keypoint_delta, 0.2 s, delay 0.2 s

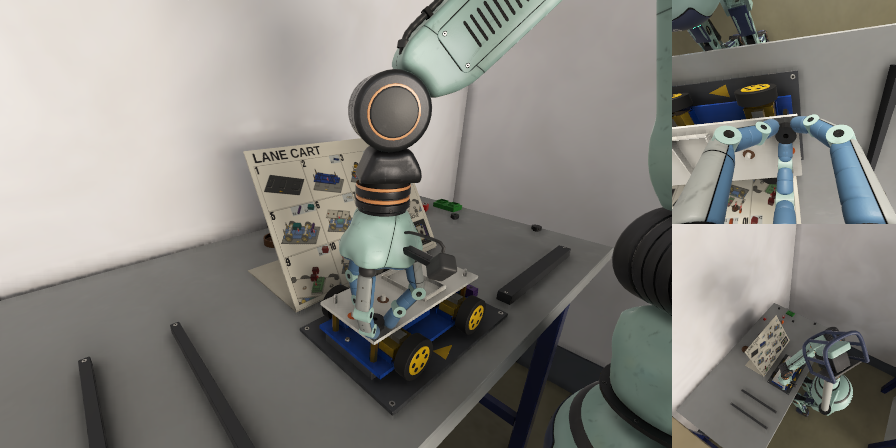R 52 266 348, 1 100 0, -100 1 -5, 19, tips 0 -15 146, 16 8 146, -16 11 146. Base. Camera 360, 0 37 93, 100 0 0

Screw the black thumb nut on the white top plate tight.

R499500500476500481524500523t500510496i480495490m512489493 B500500500
